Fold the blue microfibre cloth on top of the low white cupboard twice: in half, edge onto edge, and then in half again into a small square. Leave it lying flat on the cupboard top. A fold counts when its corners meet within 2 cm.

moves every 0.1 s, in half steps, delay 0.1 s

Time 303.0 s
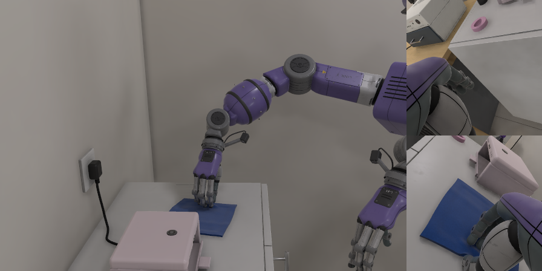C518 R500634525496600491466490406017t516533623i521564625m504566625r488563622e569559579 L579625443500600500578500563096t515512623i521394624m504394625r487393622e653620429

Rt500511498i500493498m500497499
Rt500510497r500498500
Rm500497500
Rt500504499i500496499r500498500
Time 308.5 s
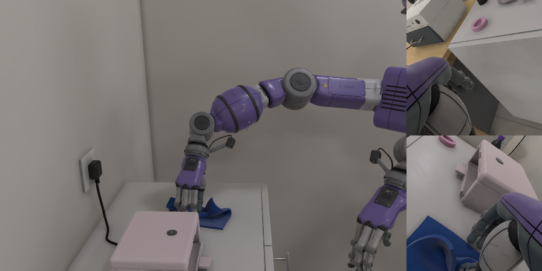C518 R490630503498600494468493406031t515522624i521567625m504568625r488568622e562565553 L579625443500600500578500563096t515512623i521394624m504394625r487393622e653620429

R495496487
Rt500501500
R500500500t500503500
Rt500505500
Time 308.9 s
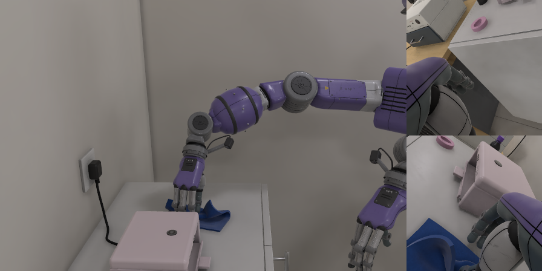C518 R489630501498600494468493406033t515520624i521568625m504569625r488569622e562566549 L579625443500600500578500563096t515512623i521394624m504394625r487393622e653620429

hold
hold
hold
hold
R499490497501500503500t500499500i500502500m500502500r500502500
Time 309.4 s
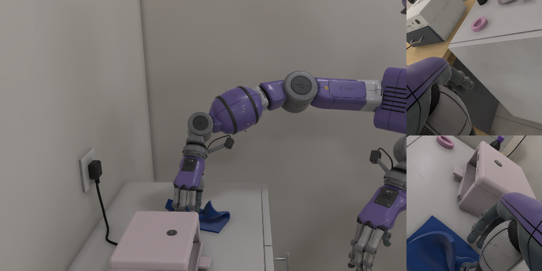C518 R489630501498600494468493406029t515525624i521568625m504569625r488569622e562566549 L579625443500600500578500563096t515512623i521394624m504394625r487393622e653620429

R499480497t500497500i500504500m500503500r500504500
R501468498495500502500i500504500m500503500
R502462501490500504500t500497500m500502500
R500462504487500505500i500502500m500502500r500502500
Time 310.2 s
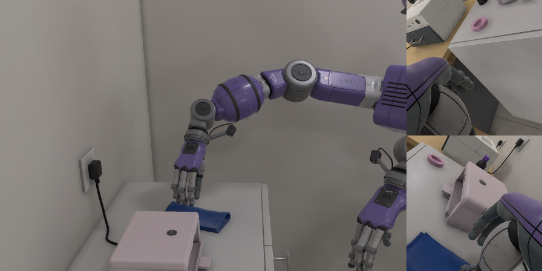C518 R489619501494599484468483407037t515521624i521573625m504573625r488574622e564560556 L579625443500600500578500563096t515512623i521394624m504394625r487393622e653620429

hold
R498504499503502499500t500501500r500499500
R492508499507504499500i500499500m500499500
R486518498510508496500
R482526497515512495500
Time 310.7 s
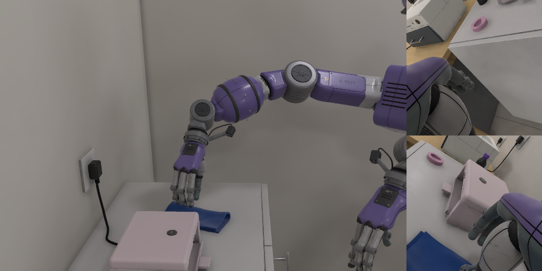C518 R488620501495599487466486407036t515522624i521573625m504573625r488573622e563562552 L579625443500600500578500563096t515512623i521394624m504394625r487393622e653620429

R481532494518514492500
R483532495518514492500t500499500
R489526495513510495500
R494518498508506497500
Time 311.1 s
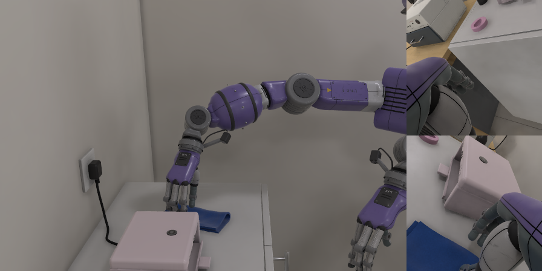C518 R484627500500600500457500410036t515521624i521572625m504572625r488573622e562570541 L579625443500600500578500563096t515512623i521394624m504394625r487393622e653620429

R499512493504502500500
R500508485504498500500e505534478
R498510495505502498500e505546474
R495518513503508497500e503536482
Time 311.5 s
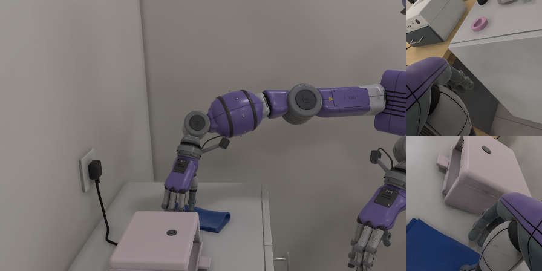C518 R484629498501600503456504410037t515521624i521572625m504572625r488573622e562577536 L579625443500600500578500563096t515512623i521394624m504394625r487393622e653620429

R498516510e501520492
R500510504
hold
Rr500499500
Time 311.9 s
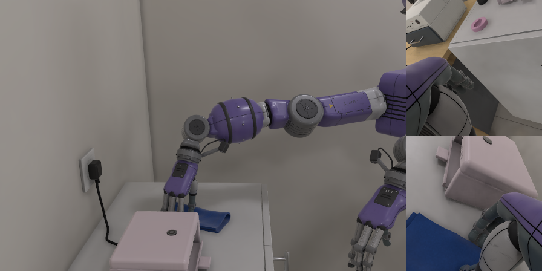C518 R484632500502600504453505412037t515521624i521572625m504572625r488573622e563580535 L579625443500600500578500563096t515512623i521394624m504394625r487393622e653620429

R500500500t501501500r500495500
Rt501507499i500497499m500498499r500494500
Rt501512498i499494499m500497499
Rt501514497i499493499m500496499
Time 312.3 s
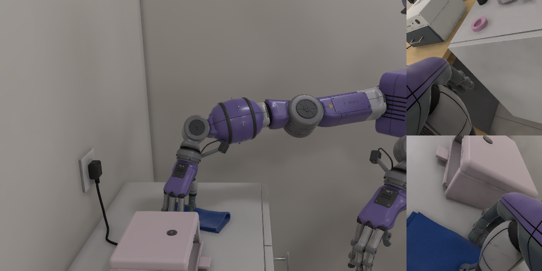C518 R484632500502600504453505412032t515524624i521570625m504571625r488568622e563580535 L579625443500600500578500563096t515512623i521394624m504394625r487393622e653620429

Rt501510498i500494500m500496500r500498500
Rt500507499i500495500m500496500r500497500
Rt500505499i500496499m500496500r500497500
Rt500505499i500496499m500496499r500496500
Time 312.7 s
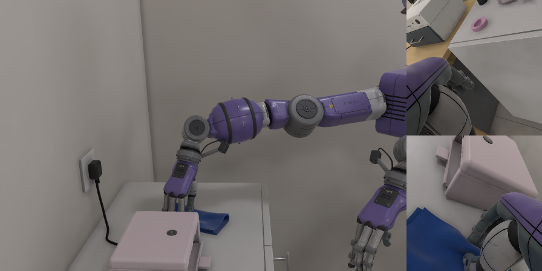C518 R484632500502600504453505412012t516537622i521562624m504566624r488565622e563580535 L579625443500600500578500563096t515512623i521394624m504394625r487393622e653620429

Ri500496499m500496499r500496500
hold
Rt500504499i500496499m500498500r500498500
Rm500498500r500498500
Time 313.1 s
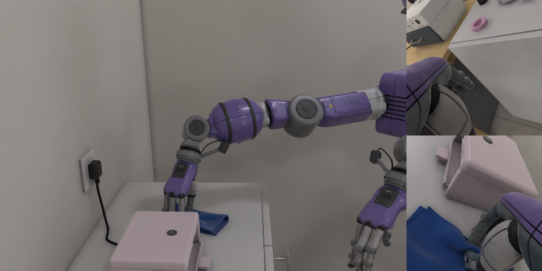C518 R484632500502600504453505412008t516539621i521560624m504562624r488561622e563580535 L579625443500600500578500563096t515512623i521394624m504394625r487393622e653620429

hold
Rt500504499i500497500m500498500
Ri500496500r500499500
Rm500498500r500499500
Rt500505499i500495499m500497500r500498500
hold
Ri500495498r500498500
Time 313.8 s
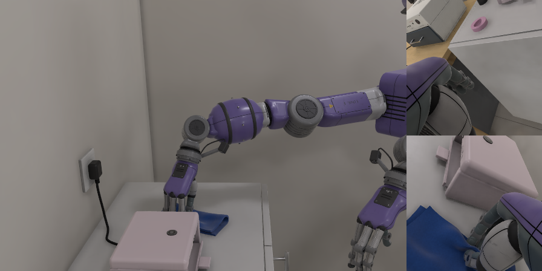C518 R484632500502600504453505412004t517540622i521559625m504560624r488558622e563580535 L579625443500600500578500563096t515512623i521394624m504394625r487393622e653620429

Rt500506498i500494498m501497499r500498500e498490510
R501496498
R500490500e501500498
R500490500e500508489
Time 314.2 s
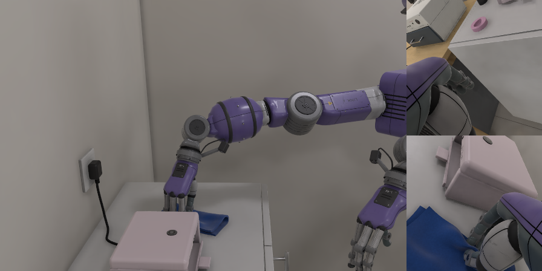C518 R484632500502600504453505412003t517541622i521558624m504559624r488556622e563578537 L579625443500600500578500563096t515512623i521394624m504394625r487393622e653620429

R499496502e500502494
hold
hold
hold
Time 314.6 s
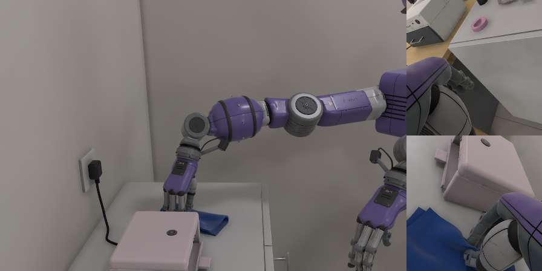C518 R484631500502600504453505412003t517541622i521559624m504559625r488556622e563579536 L579625443500600500578500563096t515512623i521394624m504394625r487393622e653620429

hold
R496498505495500502500e497472544
R499496508487500505500e492454581
R500496511484500506500
R500494506486500507500
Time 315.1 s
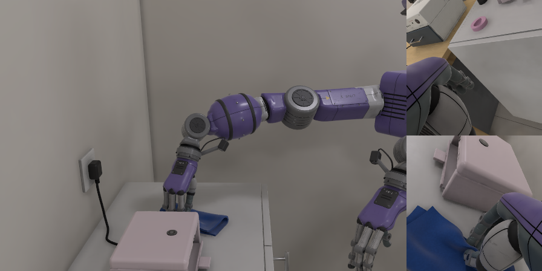C518 R483630501500600499453499412003t517541622i521559625m504559625r488556622e562573547 L579625443500600500578500563096t515512623i521394624m504394625r487393622e653619429

R501502503491500505500t499502500i499496499m500499500r500501500
R499500502t498495501i500501500m500502500r500506500
Rt498488503i500506501m500506501r500509500
R499500497t498490502i500504500m500504500r500506500
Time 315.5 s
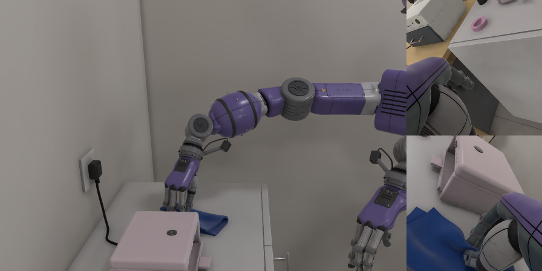C518 R483630502496600494453493412005t517539622i521559625m504560625r488557622e562572551 L579625443500600500578500563096t515512623i521394624m504394625r487393622e653620429

R498498495t499489501i500508500m500507500r500508500
R498496495t500497500i500502500m500501500r500502500
R499490497t500494500i500506500m500506500r500506500
R499482497497502501500t500498500i500502500m500502500r500503500
